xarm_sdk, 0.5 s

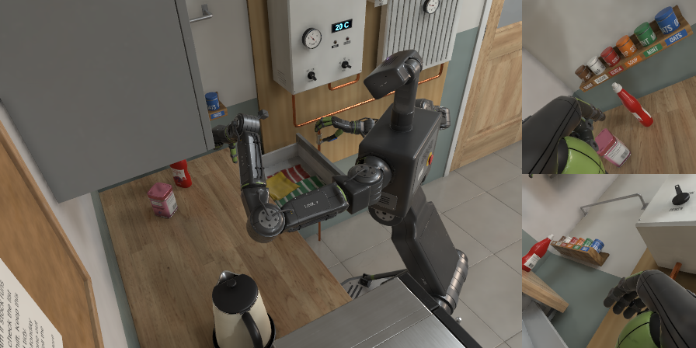R 458 -319 951, 73 47 -51, 42 28 86, 52, tips 15 13 124, 21 80 125, 4 80 125, -13 81 121, -27 83 110. L 524 271 1220, 26 -4 -96, -95 14 -27, 72, tips 15 13 123, 15 -106 124, 6 -44 74, -10 -40 66, -22 -39 59. Base. Camera -269 1084 2002, 48 -61 -62, -83 -56 -9
right.set_servo_cartesian([457.6, -318.5, 951.1, 120.5, 0.3, 122.8])
right.set_gripper_position(459)
right.move_thumb(14.6, 13.4, 124.2)
right.move_index(21.3, 80.4, 125.3)
right.move_middle(3.6, 80.1, 125.3)
right.move_ring(-12.6, 80.7, 121.4)
right.move_little(-27.2, 82.7, 109.6)
left.set_servo_cartesian([524.2, 271.0, 1220.0, -164.5, -0.2, -98.2])
left.set_gripper_position(641)
left.move_thumb(15.4, 12.7, 122.7)
left.move_index(15.2, -105.7, 123.7)
left.move_middle(6.1, -43.5, 74.2)
left.move_ring(-9.5, -39.9, 66.0)
left.move_little(-21.7, -39.0, 59.4)
base.move(0.0, 0.0, 0.0)

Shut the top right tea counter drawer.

right.set_servo_cartesian([359.2, -348.3, 883.0, 116.3, 8.3, 128.1])
right.set_gripper_position(461)
right.move_thumb(14.6, 13.2, 124.2)
right.move_index(21.2, 79.8, 125.3)
right.move_middle(3.6, 79.8, 125.3)
right.move_ring(-12.6, 80.1, 121.5)
right.move_little(-27.3, 82.3, 109.6)
left.set_servo_cartesian([524.0, 271.1, 1219.9, -164.5, -0.2, -98.2])
left.set_gripper_position(637)
left.move_thumb(15.5, 12.8, 122.8)
left.move_index(15.1, -105.8, 123.9)
left.move_middle(6.6, -43.9, 74.2)
left.move_ring(-9.7, -39.8, 65.5)
left.move_little(-21.5, -38.9, 59.4)
base.move(0.1, 0.1, 0.0)
